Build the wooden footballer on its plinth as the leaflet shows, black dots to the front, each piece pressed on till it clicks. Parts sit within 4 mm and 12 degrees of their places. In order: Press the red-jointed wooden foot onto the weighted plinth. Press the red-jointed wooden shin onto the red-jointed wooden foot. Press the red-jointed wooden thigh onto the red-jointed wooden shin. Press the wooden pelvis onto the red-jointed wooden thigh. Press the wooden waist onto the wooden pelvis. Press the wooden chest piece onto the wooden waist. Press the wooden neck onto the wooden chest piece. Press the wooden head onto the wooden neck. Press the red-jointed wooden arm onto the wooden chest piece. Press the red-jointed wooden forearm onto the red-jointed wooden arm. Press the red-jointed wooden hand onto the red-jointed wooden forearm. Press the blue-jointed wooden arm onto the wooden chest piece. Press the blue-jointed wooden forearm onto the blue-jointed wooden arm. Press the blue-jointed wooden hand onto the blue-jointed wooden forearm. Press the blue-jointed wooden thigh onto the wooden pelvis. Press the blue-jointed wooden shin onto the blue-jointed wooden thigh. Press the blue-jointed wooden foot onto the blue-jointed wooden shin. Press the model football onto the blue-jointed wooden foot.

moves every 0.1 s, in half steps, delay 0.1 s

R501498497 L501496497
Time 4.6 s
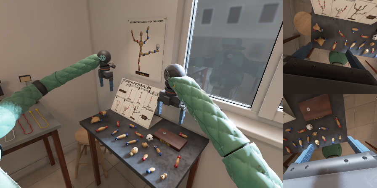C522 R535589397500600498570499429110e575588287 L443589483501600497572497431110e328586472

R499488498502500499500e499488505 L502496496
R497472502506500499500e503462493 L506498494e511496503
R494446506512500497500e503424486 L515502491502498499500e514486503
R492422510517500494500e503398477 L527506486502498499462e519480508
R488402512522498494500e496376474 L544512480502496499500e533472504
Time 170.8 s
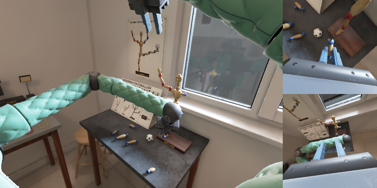C522 R510493384529578556577515438032e558514264 L536624412501589546599506486015e429563452

L516444511529526506500e519438470
L516444511528526509500e519454473
L515442514528526509500e515456475
L517444513529526506500e512456474
L519442512529526506500
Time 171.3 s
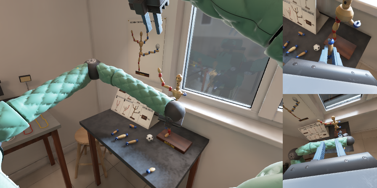C522 R510493384529578556577515438032e559513264 L541609415510574567592519466015e432543444

L519442512528526509500
L518442510528526509500
L519444508527526507500e504458476
L520440509529526506500e502456476
L520442509529526506500e500462477
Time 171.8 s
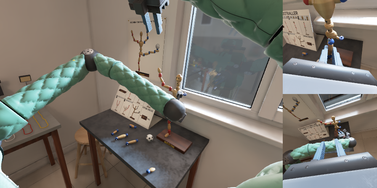C522 R510493384529578556577515438032e559513264 L548594417524555580580536452015e432530438

L521444508527526507500e498466480
L521442508527526507500e496468481
L521442508527526507500e495474487
L521444504527526507500e493488497
L521446504528526509500
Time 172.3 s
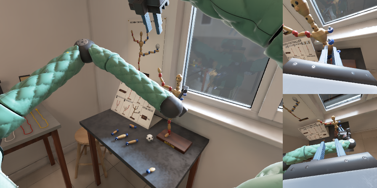C522 R510493384529578556577515438032e559514264 L554581419539537584566552446015e429518433

L522446505529526506500
L523444507529526506500
L523446507527526507500e488476491
L523448507527524507500e488478491
L522456510527524507500e490486495
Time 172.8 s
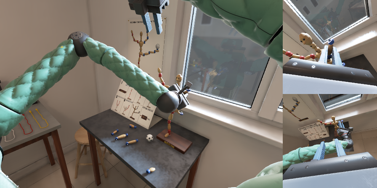C522 R510493384529578556577515438032e559513264 L562565420559516579547572450015e424510431

L523468512523522507500e493494500
L518484510516516504500e499504503
L514496508511512503500e508510505
L507504508505506501500
L502504503
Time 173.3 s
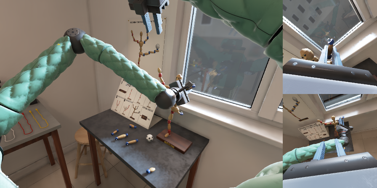C522 R510493384529578556577515438032e559514264 L567561422571506571536582456015e421506430

L498502501
hold
hold
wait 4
L496500498
L496502498501500497500
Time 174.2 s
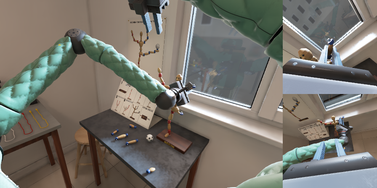C522 R510493384529578556577515438032e559513264 L568562423571506571536582456015e421507430

L497504499
L497504499
L497504499
L497504499
hold
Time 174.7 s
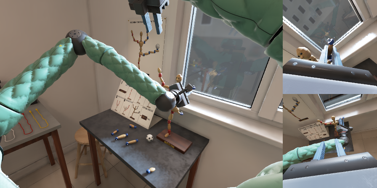C522 R510493384529578556577515438032e559513264 L568564422571505571537582457015e422508431

hold
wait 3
L496500500
L497504502
L498506501
L497508499
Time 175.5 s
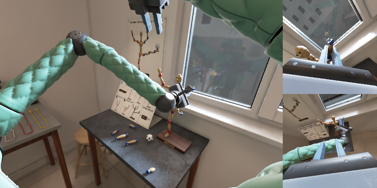C522 R510493384529578556577515438032e559513264 L568565422571505571537582457015e423509431

L497508499
L497508502e511510498
Le511510498
hold
hold
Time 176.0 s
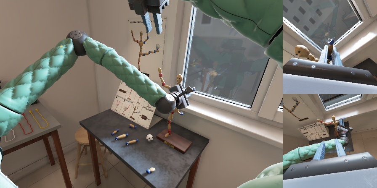C522 R510493384530578556577515438032e559514264 L568565422571504570537582458015e423509430

L497504502
L497504502498500501514
L497504502498500501513
L494502501
hold
hold
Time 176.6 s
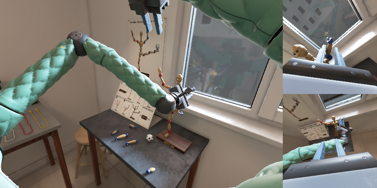C522 R510493385529578556577515438032e559514264 L568566423571505570537582457028e423509430

L492496495
L490496492
L481498484
L471500478496498500500
L456508482491494501500e494502506
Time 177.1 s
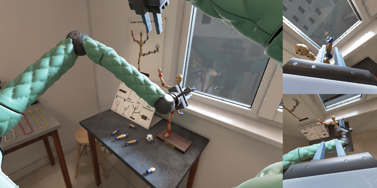C522 R510493384529578556577515438032e559513264 L566566420571505570537582457028e422509431

L443518490485492502505e487504513
L430530504477488504500e474514527
L421540517471484506500e467524538
L418550526469480507497e465530542
L417554529466480506500e462534546
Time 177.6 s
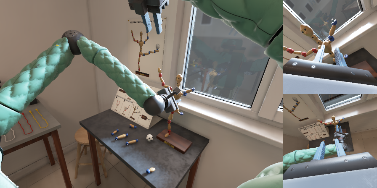C522 R510493384529578556577515438032e559514264 L550573420564520574539575447033e415509436

L416558532466480506500e457538549
L415560533466480506500e451540550
L417558529466480506500e451542546
L416558527465480507500e448544545
L418558526465480507500e448548545
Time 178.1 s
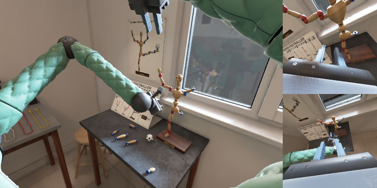C522 R510493384529578556577515438032e559514264 L528589429548547574545559433030e401517448

L420556527466480506500e446544542
L421556524466482506500e444546538
L420554522466482506500e441548538
L422554518465480507500e442550535
L424554517465480507500e442550532
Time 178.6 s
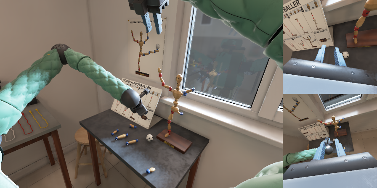C522 R510493384529578556577515438032e559514264 L507605436532571562555540426030e384527459

L427550518467482508500e440548529
L425550519466480506500e435550527
L425550515466480506500e437554524
L423548511465480507500e433552521
L425548510465482507500e433550517
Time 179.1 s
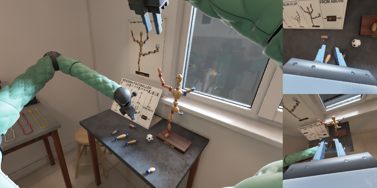C522 R510493385530578556577515438032e559514264 L487620442517590541566520428030e365539467

L428548508466482506500
L434548507469482507500
L439546507469482507500
L448540503471484506500
L458536500475486505500
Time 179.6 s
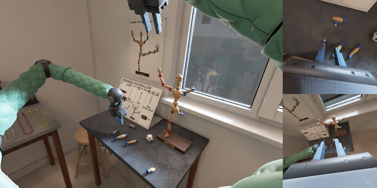C522 R510493385530578556577515438032e559514264 L468634445506599513577503437030e346552470

L469532500481490504500e483526503
L481526500488494503500
L492516498494496501500
L496510500
hold
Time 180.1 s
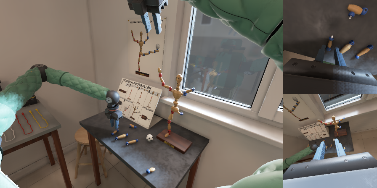C522 R510493385530578556577515438032e559514264 L461643446503600498582497443030e339558471

L499498498
hold
hold
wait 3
L502498496
hold
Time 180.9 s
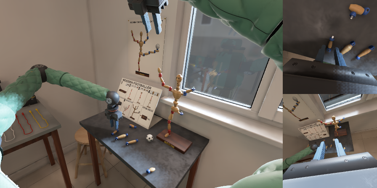C522 R510493385530578555577515438032e559514264 L461644446503600498583497444030e339559471

L502496496
hold
hold
L500512496
L501528497498498501500
L501542497
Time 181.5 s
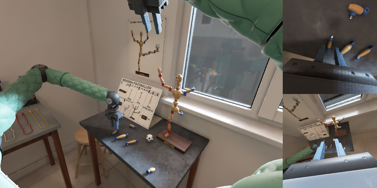C522 R510493385530578556577515438032e559514264 L461645446503600498583497444030e339559471

L502544499e522518505
L502534499
L502518499
hold
hold
